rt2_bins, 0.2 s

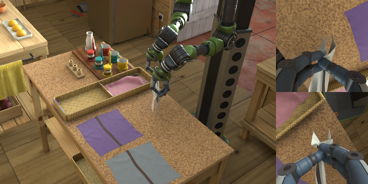R 394 159 180, -8 2 -100, -98 19 8, 0, tips 0 -2 141, 12 3 144, -12 6 145. L 428 336 180, 3 -1 -100, 98 -19 3, 0, tips 0 2 141, 12 -7 145, -12 -4 144. Base. Camera 904 1534 1183, -23 -75 -61, -96 26 3

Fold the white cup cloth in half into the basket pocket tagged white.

0 125 123 128 129 133 105 255 128 128 128 128 128 128 128 128 128 141 117 128 128 126 105 255 128 128 128 128 128 128 128 128 128 128 128 128
